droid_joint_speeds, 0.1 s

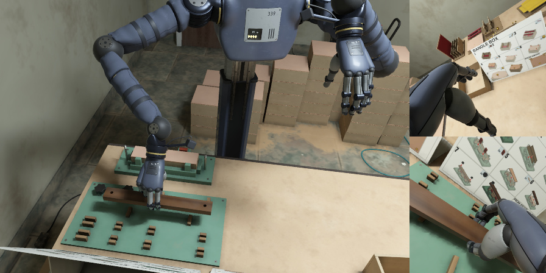R joints 53 67 -85 98 28 -47 77, 535 -394 80, 2 -1 -100, 96 -28 2, 34, tips 15 23 124, 23 72 125, 6 73 125, -10 42 56, -22 42 51. L joints 78 14 -44 97 40 -115 51, 576 61 463, 0 0 -100, -100 0 0, 96, tips 15 12 123, 21 -106 124, 4 -106 125, -13 -107 122, -28 -104 102. Torso joints 791. Base. Camera 1207 -367 902, -75 13 -65, 14 99 3

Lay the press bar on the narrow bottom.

[-0.02, 0.30, 0.05, 0.50, -0.03, -0.19, 0.09, 0.80, 0.000, 0.000, 0.000, 0.000, 0.000, 0.000, 0.000, 0.000, 0.000, 0.000, 0.000, 0.000, 0.000, 0.000, 0.000, 0.00, 0.00, 0.00, 0.00, 0.00, 0.00, 0.00, 0.00, 0.000, 0.000, 0.000, 0.000, 0.000, 0.000, 0.000, 0.000, 0.000, 0.000, 0.000, 0.000, 0.000, 0.000, 0.000, 0.000, 0.000, 0.000, 0.00]
